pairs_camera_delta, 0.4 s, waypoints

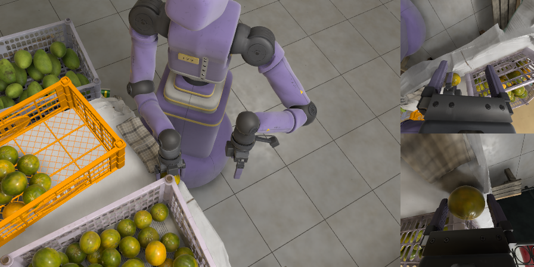R -96 138 1399, -4 68 74, 95 -19 23, 68. L 106 93 1306, -12 68 72, 5 73 -68, 68. Camera 1331, 12 -47 -87

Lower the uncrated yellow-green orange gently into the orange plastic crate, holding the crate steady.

R: position x=+0 y=+2 z=+2 rotation rx=-0.1 ry=+0.0 rz=+0.0 grip=-5 | L: position x=+0 y=+0 z=+0
